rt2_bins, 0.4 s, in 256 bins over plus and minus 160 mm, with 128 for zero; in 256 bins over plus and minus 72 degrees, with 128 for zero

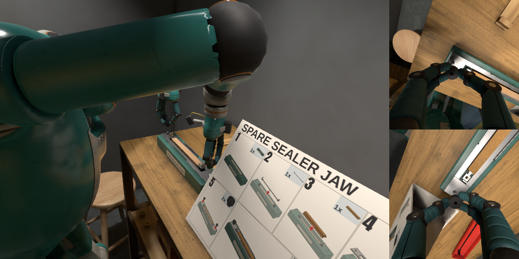R 437 -68 111, 0 0 -100, 65 76 0, 13, tips 0 -15 144, 12 16 147, -12 15 146. L 384 243 114, 0 0 -100, 59 -81 0, 12, tips 0 14 144, 12 -14 146, -12 -17 147. Base. Camera 182 -606 486, 31 85 -42, 94 -32 5

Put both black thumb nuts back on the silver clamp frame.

0 127 129 116 128 128 128 255 128 128 128 128 128 128 128 128 128 128 129 116 128 128 128 254 128 128 129 128 128 127 128 128 127 128 128 128
